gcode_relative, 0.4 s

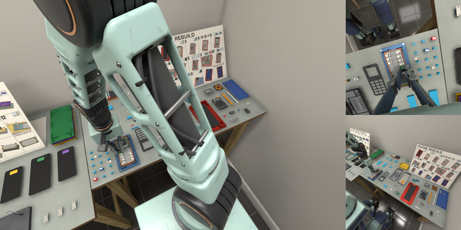R 361 168 48, 0 0 -100, 2 100 0, 13. Base. Camera -12 102 660, 55 -28 -78, -45 -89 0

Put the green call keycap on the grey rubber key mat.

G91 G1 X-0.7 Y-1.1 Z-1.1 A0.0 B0.0 C0.0 S9.3
